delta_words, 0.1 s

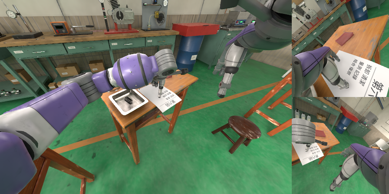R 202 142 228, 0 100 0, 43 0 90, 96, tips 15 -12 123, 21 106 124, 4 106 125, -13 107 122. L 66 328 429, 0 100 0, 13 0 -99, 52, tips 14 0 124, 15 -91 126, 6 -44 73, -10 -40 65. Head 25 42. Camera 1099, 0 66 75, 100 0 0

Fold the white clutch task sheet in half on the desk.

R right 0 L left 10 up 26 cw 3 open 1t501501500i500498500m500500500r500500500 E500500
